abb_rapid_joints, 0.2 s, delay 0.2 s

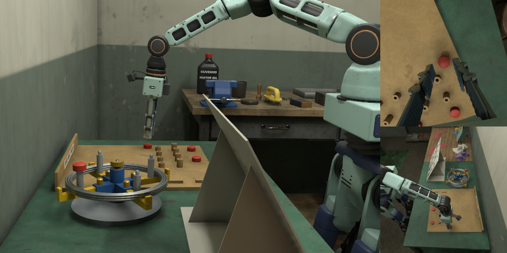R joints 49 65 37 67 -39 53 1, 603 -315 919, 9 -2 -100, -16 -99 0, 40. Torso joints 456. Base. Camera 640 1147 1249, -12 -97 -21, -99 11 4
MoveAbsJ [48.6,65.5,36.6,67.3,-39.5,53.5,0.6], vmax, fine, tool0;
g_MoveTo 39.7;
Set_torso [456.2];
Set_base [0.0,0.0,0.0];

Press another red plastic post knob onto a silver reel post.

MoveAbsJ [48.6,65.6,36.4,67.4,-39.6,53.2,0.7], vmax, fine, tool0;
Set_base [-0.1,-0.1,0.0];
